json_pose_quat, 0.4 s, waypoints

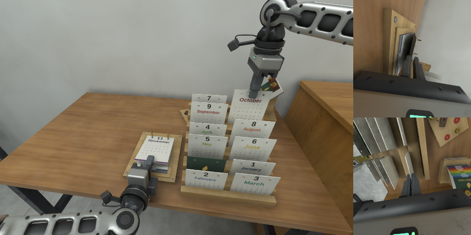R 451 -403 238, -1 1 -100, 88 -47 -1, 1. L 465 -70 48, 86 -47 -19, 16 -9 98, 7. Base. Head -21 37. Camera 122 -31 475, 75 -28 -60, -35 -94 0
{"right": {"position": [0.451, -0.403, 0.238], "rotation": [0.005, -0.857, -0.516, 0.002], "gripper": 0.001}, "left": {"position": [0.465, -0.070, 0.048], "rotation": [0.550, 0.662, 0.393, 0.325], "gripper": 0.007}, "base": [0.000, 0.000, 0.000], "head": [-0.360, 0.642]}

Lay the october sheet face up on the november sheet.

{"right": {"position": [0.434, -0.406, 0.351], "rotation": [0.056, -0.856, -0.510, -0.062], "gripper": 0.000}, "left": {"position": [0.414, -0.069, 0.122], "rotation": [0.665, 0.612, 0.264, 0.337], "gripper": 0.009}, "head": [-0.358, 0.642]}
